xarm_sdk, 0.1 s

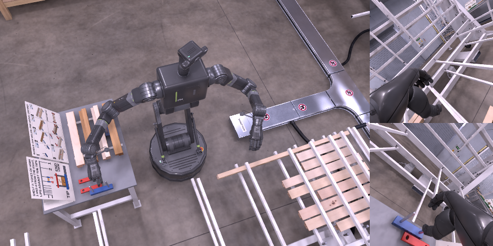R 305 -645 205, 14 -7 -99, 99 0 14, 46, tips 15 16 124, 24 77 125, 7 77 125, -10 40 66, -22 39 60. L 431 311 351, 32 -14 -94, -84 42 -34, 60, tips 15 -9 124, 21 -84 125, 4 -84 125, -12 -85 122, -27 -87 109. Base. Camera 1004 -416 2116, -42 19 -89, 32 95 5
right.set_servo_cartesian([304.9, -645.1, 205.4, 172.1, 3.9, 89.4])
right.set_gripper_position(407)
right.move_thumb(15.1, 16.3, 124.3)
right.move_index(23.6, 77.2, 125.4)
right.move_middle(6.5, 77.3, 125.1)
right.move_ring(-9.9, 40.1, 66.3)
right.move_little(-21.5, 39.0, 59.7)
left.set_servo_cartesian([430.8, 311.4, 350.6, -159.9, 0.9, -115.9])
left.set_gripper_position(528)
left.move_thumb(15.1, -9.4, 124.3)
left.move_index(20.7, -83.9, 125.5)
left.move_middle(4.1, -84.0, 125.0)
left.move_ring(-12.4, -84.7, 121.7)
left.move_little(-27.3, -87.0, 109.4)
base.move(0.0, 0.0, 0.0)

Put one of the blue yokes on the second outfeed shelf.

right.set_servo_cartesian([308.7, -644.9, 199.2, 172.2, 4.0, 89.4])
right.set_gripper_position(410)
right.move_thumb(15.2, 16.7, 124.7)
right.move_index(23.6, 76.7, 125.6)
right.move_middle(6.1, 77.8, 125.1)
right.move_ring(-10.0, 40.8, 66.3)
right.move_little(-21.2, 39.3, 60.1)
left.set_servo_cartesian([431.9, 312.1, 350.2, -160.0, 0.8, -115.9])
left.set_gripper_position(526)
left.move_thumb(15.2, -9.3, 124.3)
left.move_index(20.7, -83.8, 125.4)
left.move_middle(4.1, -84.1, 125.1)
left.move_ring(-12.3, -84.5, 121.7)
base.move(0.3, 0.2, 0.0)
